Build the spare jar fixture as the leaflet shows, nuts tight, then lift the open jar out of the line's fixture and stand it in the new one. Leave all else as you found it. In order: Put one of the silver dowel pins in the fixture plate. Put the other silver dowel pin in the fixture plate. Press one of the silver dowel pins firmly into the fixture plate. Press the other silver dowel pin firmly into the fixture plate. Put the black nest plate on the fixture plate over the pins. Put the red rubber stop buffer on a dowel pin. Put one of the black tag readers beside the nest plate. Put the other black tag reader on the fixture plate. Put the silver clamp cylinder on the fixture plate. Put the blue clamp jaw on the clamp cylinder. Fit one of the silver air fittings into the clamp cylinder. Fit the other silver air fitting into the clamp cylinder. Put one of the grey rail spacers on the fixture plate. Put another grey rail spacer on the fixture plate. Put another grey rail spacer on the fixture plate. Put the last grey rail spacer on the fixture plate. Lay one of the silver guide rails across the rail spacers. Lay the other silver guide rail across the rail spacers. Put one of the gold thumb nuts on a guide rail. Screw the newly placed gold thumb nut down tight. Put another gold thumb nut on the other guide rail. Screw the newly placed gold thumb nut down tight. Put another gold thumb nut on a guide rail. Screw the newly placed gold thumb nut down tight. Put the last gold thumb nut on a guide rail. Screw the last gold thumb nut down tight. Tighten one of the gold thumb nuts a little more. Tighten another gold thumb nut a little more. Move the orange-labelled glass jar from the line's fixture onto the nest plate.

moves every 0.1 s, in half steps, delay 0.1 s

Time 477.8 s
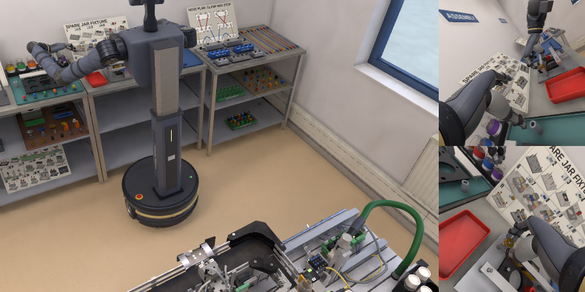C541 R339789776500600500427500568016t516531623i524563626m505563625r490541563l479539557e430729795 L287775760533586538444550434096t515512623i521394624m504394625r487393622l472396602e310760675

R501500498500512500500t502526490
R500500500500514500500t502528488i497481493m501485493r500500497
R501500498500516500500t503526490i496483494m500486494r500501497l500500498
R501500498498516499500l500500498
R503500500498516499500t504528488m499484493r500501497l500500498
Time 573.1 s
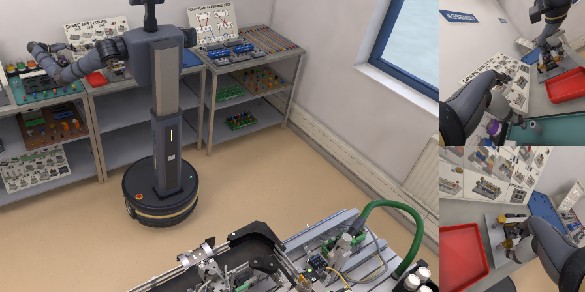C541 R348789762500600500517500599014t512526625i516566625m507545563r490543556l478542551e412737778 L287775760533586538444550434096t515512623i521394624m504394625r487393622l472396602e310760675

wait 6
Rt500494500i500504500m500500501r500500501l500500501
Rt502494500i500506500m500499505r500500503l500498503
Rt502495500m500498507r500499503l500499503
Rm500498508r500498507l501498505
Rt501500500m500500506r500499504l500500503
Rm500501504r500500504l500500503
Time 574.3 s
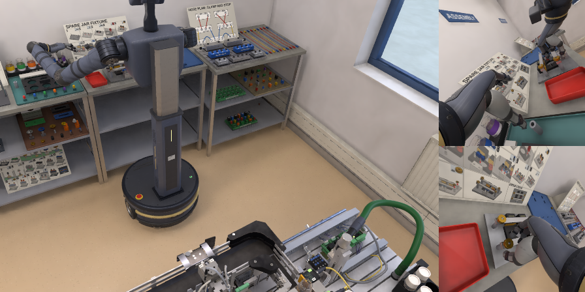C541 R348789762500600500517500599021t514521625i515571625m507543572r490541562l478540556e412737778 L287775760533586538444550434096t515512623i521394624m504394625r487393622l472396602e310760675

R500494500i500501500r500500502l500500502
R500476500t501500500r500500502e495474506
R498460499r500500502e492454509
R500456500r500500502l500500501e494450508
R502462501m500500501r500499501e495456506
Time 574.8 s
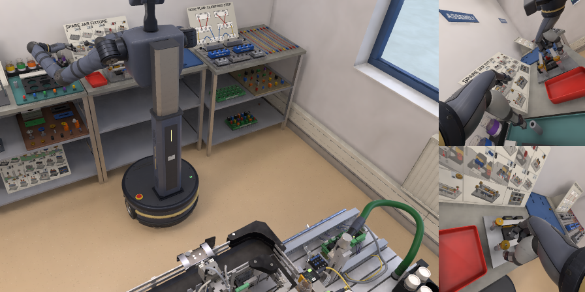C541 R348782762500600500517500599022t515521625i516572625m507544574r490541565l478540558e411729780 L287775760533586538444550434096t515512623i521394624m504394625r487393622l472396602e310760675

R502480501r500499501
Rl501499501
hold
hold
hold
hold
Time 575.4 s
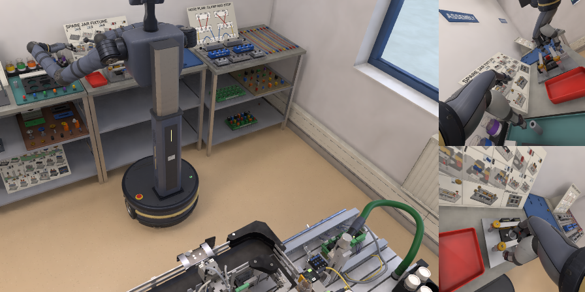C541 R348780762500600500517500599022t515521625i515573625m507544574r490540566l479539560e411726780 L287775760533586538444550434096t515512623i521394624m504394625r487393622l472396602e310760675

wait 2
R512502510500498500500t500498500i499502500
R528502523500494500500
R544498541500492500500
R557496551500490500500
R563496556500490500500e563460559
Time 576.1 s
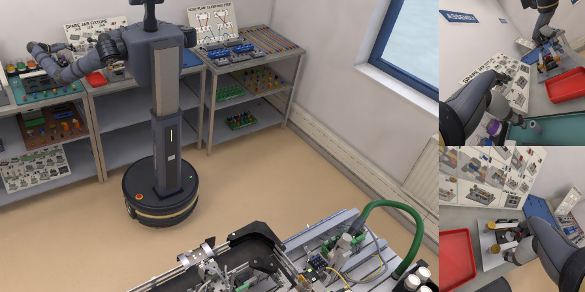C541 R355780768500600500512500599025t515519625i515574625m507544574r490540566l479539560e420724789 L287775760533586538444550434096t515512623i521394624m504394625r487393622l472396602e310760675

R564498557500490500500e564434554
R562500557500490500500
R560502559498488499500
R559504561498488499500
R558500562500490500500
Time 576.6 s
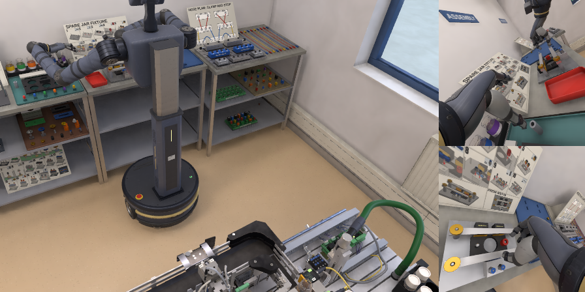C541 R372780784500600500501500600025t515519625i515574625m507544574r490540566l479539560e441714803 L287775760533586538444550434096t515512623i521394624m504394625r487393622l472396602e310761675

R559498561500490500500
R558496559500488500500
R562496557500488500500
R564496557500490500500
R563496559500490500500
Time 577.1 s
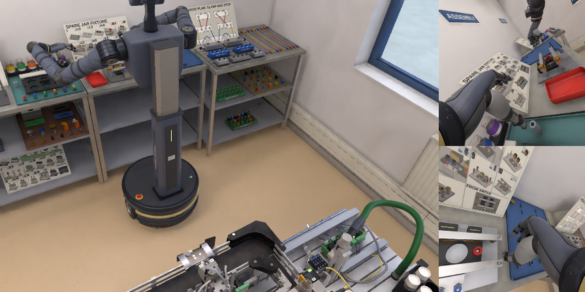C541 R389779801500600499490501600025t515519625i515574625m507544574r490540566l479539560e466710808 L287775760533586538444550434096t515512623i521394624m504394625r487393622l472396602e310761675

R562498560500490500500
R561500562500492500500
R557502564500494500500
R553504565
R550506566
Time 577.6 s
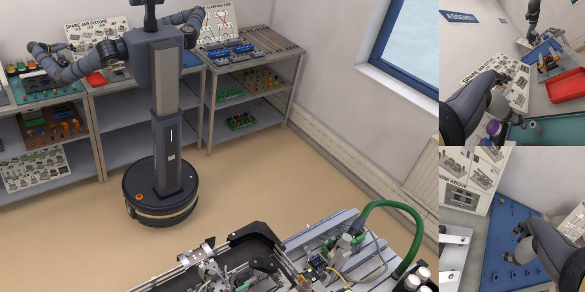C541 R406779818500600499483501598025t515519625i515574625m507544574r490540566l479539560e489710807 L287775760533586538444550434096t515512623i521394624m504394625r487393622l472396602e310761675

R547510566
R547512566
R546514568
R546512570
R549510570
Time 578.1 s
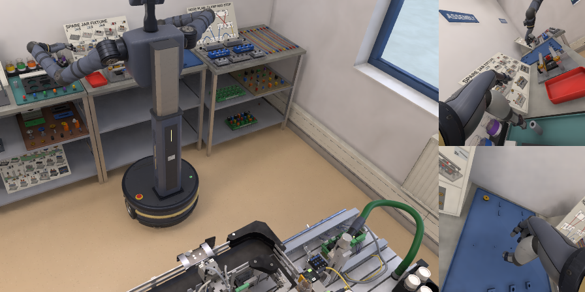C541 R419782837500600499483501598025t515519625i515574625m507544574r490540566l479539560e502711803 L287775760533586538444550434096t515512623i521394624m504394625r487393622l472396602e310761675

R553508568
R554508567
R553508568
R550508569
R547508569
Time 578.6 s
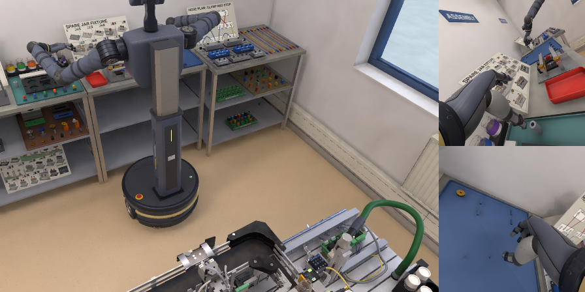C541 R433785856500600499483501598025t515519625i515574625m507544574r490540566l479539560e509713800 L287775760533586538444550434096t515512623i521394624m504394625r487393622l472396602e310761675

R546510568
R546512568e499500502
R547512566
R547512563
R542518560
